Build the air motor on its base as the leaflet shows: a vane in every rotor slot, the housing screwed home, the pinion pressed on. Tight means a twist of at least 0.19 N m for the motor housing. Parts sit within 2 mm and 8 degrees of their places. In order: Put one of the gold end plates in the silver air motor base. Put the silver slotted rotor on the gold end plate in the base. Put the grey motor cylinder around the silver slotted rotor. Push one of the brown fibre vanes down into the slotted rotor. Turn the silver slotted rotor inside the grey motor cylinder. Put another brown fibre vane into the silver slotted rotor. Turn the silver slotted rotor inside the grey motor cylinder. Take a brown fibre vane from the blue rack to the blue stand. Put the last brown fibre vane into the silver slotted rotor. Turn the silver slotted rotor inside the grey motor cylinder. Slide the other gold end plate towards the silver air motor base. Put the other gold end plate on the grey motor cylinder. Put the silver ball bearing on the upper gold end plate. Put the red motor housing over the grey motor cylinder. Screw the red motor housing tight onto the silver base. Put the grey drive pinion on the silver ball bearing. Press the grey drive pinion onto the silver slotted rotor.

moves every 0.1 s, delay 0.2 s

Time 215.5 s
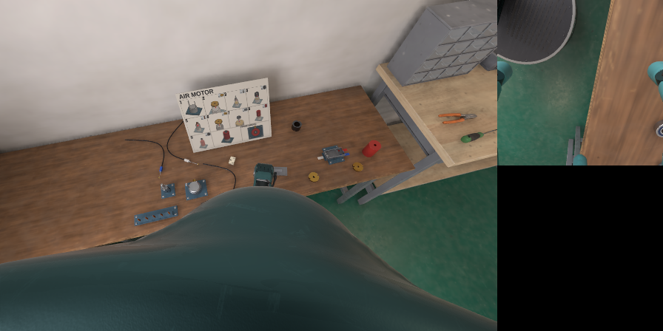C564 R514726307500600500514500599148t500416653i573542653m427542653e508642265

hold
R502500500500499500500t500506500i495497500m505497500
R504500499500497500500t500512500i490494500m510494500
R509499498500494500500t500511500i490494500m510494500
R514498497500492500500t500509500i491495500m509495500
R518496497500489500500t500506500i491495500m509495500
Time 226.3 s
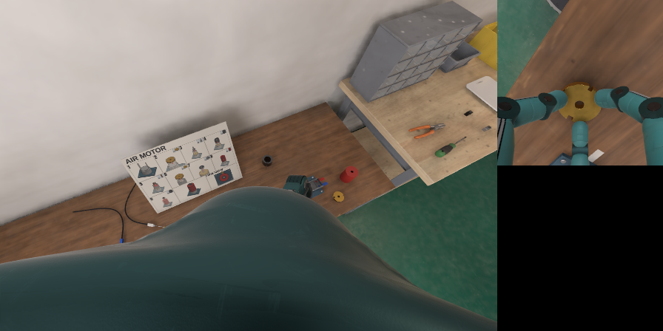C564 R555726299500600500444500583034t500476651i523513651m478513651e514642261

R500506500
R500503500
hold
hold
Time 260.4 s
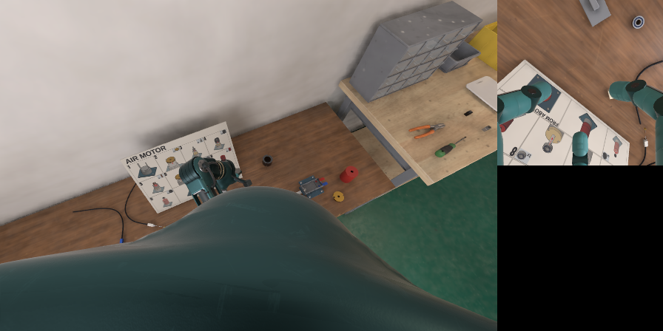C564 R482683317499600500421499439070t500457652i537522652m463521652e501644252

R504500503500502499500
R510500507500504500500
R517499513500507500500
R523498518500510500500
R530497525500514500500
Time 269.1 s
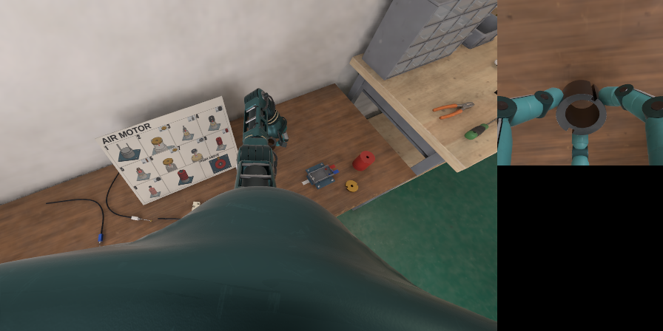C564 R527689369500600500402500518044t500471652i527515652m474515652e507617308

R500495500e500497500
R500489500e500491500
R500482500e500484500
R500477499e500481499
R500473499e500480498
R500473499e500479499
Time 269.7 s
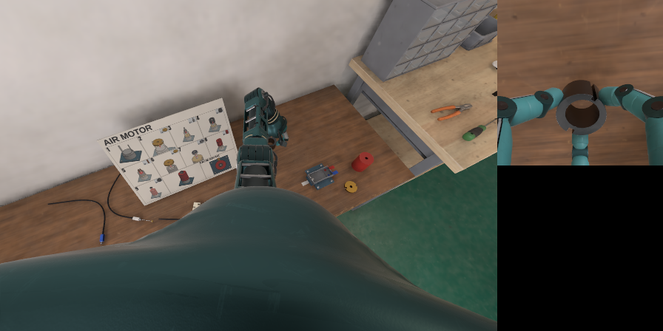C564 R527688369500600500402500518044t500471652i527515652m474515652e507617308

R500476500e500477500
R500478500e500477501
R500478500e500477500
R500476500e500477500
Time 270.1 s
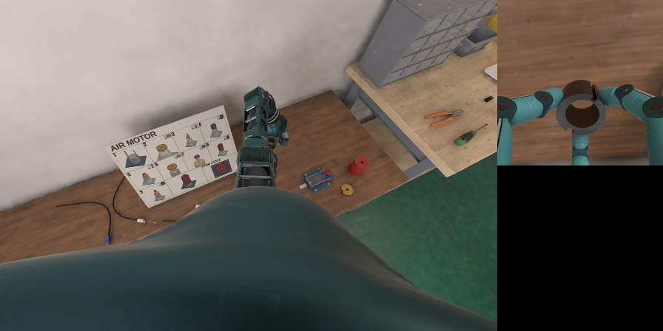C564 R527687369500600500402500518044t500471652i527515652m474515652e507617308

R500475500e500477500
R500476500e500478500
R500478500e500478500
R500478500e500478500
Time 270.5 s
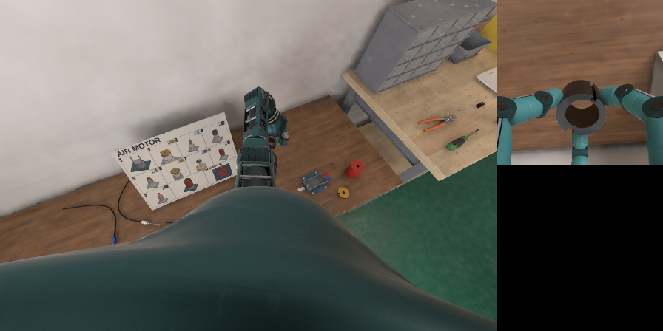C564 R527687369500600500402500518044t500471652i527515652m474515652e507617308

R500478500e500478500
R500482500e500477501
R500489500e500482502
hold
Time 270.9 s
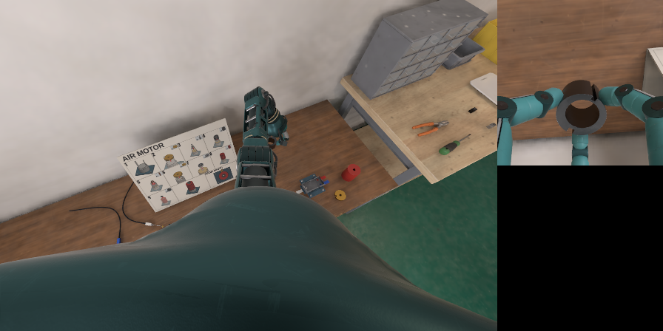C564 R527687369500600500402500518044t500471652i527515652m474515652e507617308

hold
hold
hold
R500499499
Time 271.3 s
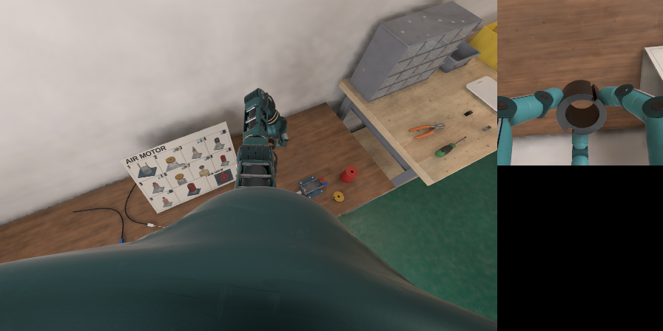C564 R527689370500600500402500518044t500471652i527515652m474515652e507617308

R500499498i475484487m525485487
R499499495500499500500i475484487m525485487
R497499490500498500500t500521491i475484487m525485487
R494499484500496500500i475484487m525485487
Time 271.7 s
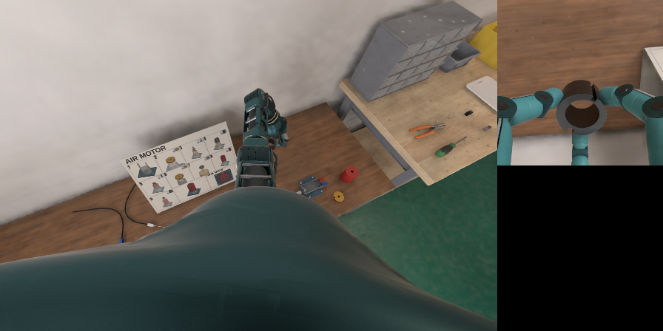C564 R527689369500600500402500518044t500471652i527515652m474515652e507617308

R491500477500494500500i475484487m525485486
R489500471500492500500i475484487m525485486
R486500465500491500500i475484487m525485487
R483499460500489500500i475484487m525485487
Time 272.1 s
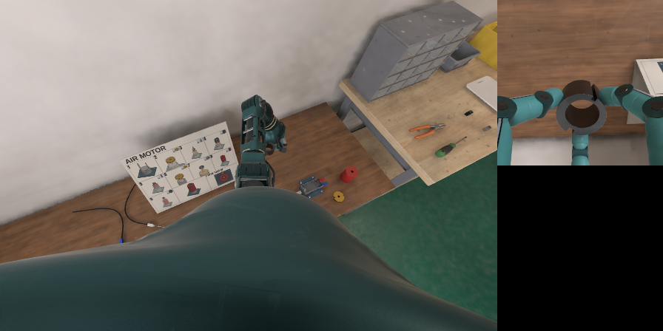C564 R524689362500600500401500512044t500471652i527515652m474515652e506625300

R480500458500487500500i475484487m525485487
R476500458500485500500i475484487m525485487
R472501460500484500500i475484487m525485487
R469501464500483500500i475484487m525485487
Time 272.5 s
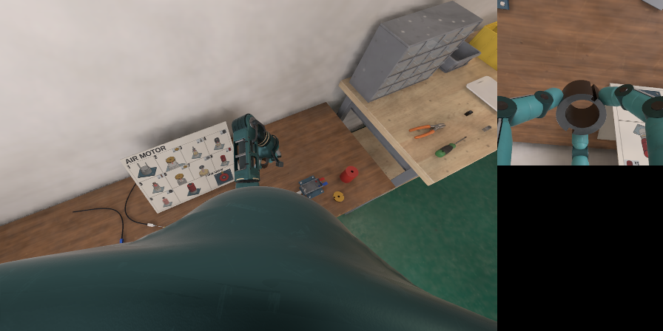C564 R517689346500600500400500495044t500471652i527515652m474515652e503636281

R467501469499482500500i475484487m525485487
R466500474499481501500i475484487m525485487
R467500477500481501500i475484487m525485487
R467501478500482501500i475484487m525485487
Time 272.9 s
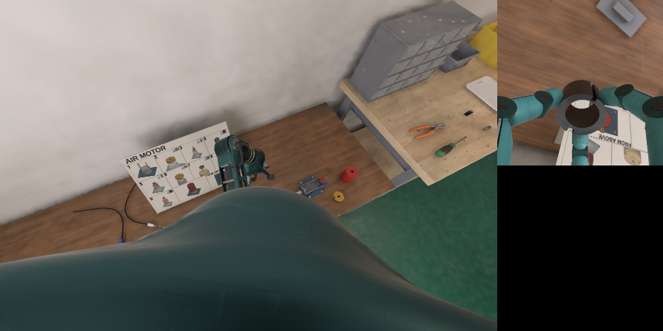C564 R504689332500600500404500471044t500471652i527515652m474515652e501642264

R468502478500482500500i475484487m525485487
R468502478500482500500i475484487m525485487
R467502477500482501500i475483487m525485487
R467503477499481501500i475483487m525484487
